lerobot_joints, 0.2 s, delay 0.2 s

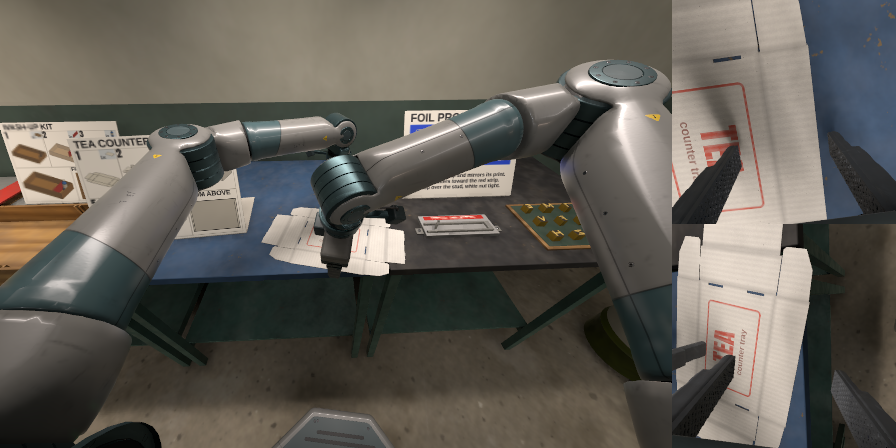R joints 107 11 -97 128 -101 84 32, 476 36 104, 38 5 -92, -92 8 -38, 100. L joints 94 15 -96 71 -84 87 -39, 704 55 35, -3 0 -100, 100 -8 -3, 90. Torso joints 629. Base. Head 6 43. Camera 139 8 510, 72 7 -69, 10 -100 0
{"right_j1.pos": 107.0, "right_j2.pos": 11.3, "right_j3.pos": -97.3, "right_j4.pos": 128.0, "right_j5.pos": -101.0, "right_j6.pos": 84.1, "right_j7.pos": 31.7, "right_grip.pos": 78, "left_j1.pos": 93.5, "left_j2.pos": 14.6, "left_j3.pos": -96.2, "left_j4.pos": 71.1, "left_j5.pos": -83.8, "left_j6.pos": 86.8, "left_j7.pos": -38.8, "left_grip.pos": 71, "t1.pos": 629.5, "forward.pos": 0.0, "left.pos": 0.0, "turn_left.pos": 0.0, "pan.pos": 5.5, "tilt.pos": 43.0}

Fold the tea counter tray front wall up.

{"right_j1.pos": 104.5, "right_j2.pos": 7.4, "right_j3.pos": -99.6, "right_j4.pos": 131.1, "right_j5.pos": -106.0, "right_j6.pos": 85.6, "right_j7.pos": 39.6, "right_grip.pos": 78, "left_j1.pos": 92.1, "left_j2.pos": 14.5, "left_j3.pos": -97.0, "left_j4.pos": 71.9, "left_j5.pos": -84.9, "left_j6.pos": 85.7, "left_j7.pos": -38.3, "left_grip.pos": 71, "t1.pos": 629.5, "forward.pos": 0.0, "left.pos": -0.1, "turn_left.pos": 0.0, "pan.pos": 5.5, "tilt.pos": 43.0}
